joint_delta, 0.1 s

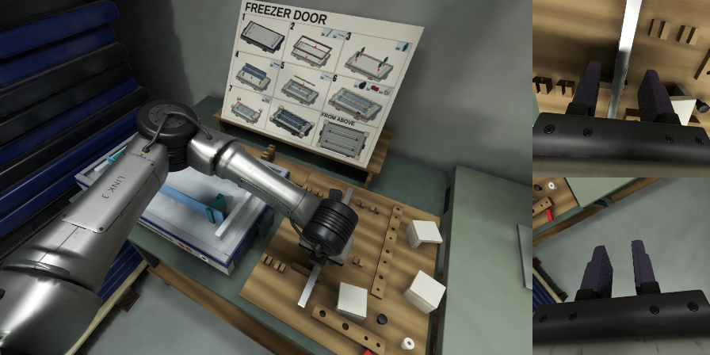R joints 122 77 -74 140 111 -104 66, 303 -321 383, 39 0 -92, -1 -100 0, 25. L joints 91 37 -105 114 -111 77 -84, 496 142 78, 24 6 -97, 25 -97 0, 44. Torso joints 302. Base. Head 44 48. Camera 217 54 621, 48 46 -74, 69 -72 0

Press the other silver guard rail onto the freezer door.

L489494496500488496508500 E500500
